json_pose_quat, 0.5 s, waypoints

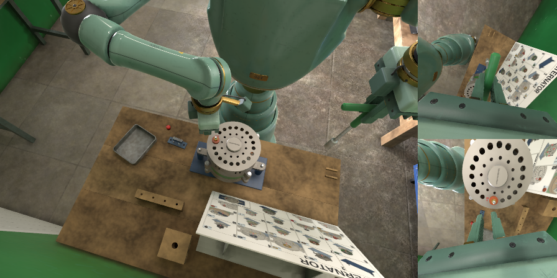R 391 -104 997, 0 0 -100, 93 36 0, 18. L 359 219 1171, 0 -1 -100, 97 23 0, 14. Base. Camera 675 -20 1574, -40 -11 -91, -28 96 0
{"right": {"position": [0.391, -0.104, 0.997], "rotation": [0.000, 0.567, 0.824, -0.003], "gripper": 0.018}, "left": {"position": [0.359, 0.219, 1.171], "rotation": [0.002, 0.622, 0.783, -0.002], "gripper": 0.014}, "base": [0.000, 0.000, 0.000]}

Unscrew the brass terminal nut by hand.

{"right": {"position": [0.403, -0.074, 0.993], "rotation": [-0.002, 0.662, 0.750, 0.000]}, "left": {"position": [0.359, 0.218, 1.171], "gripper": 0.000}}
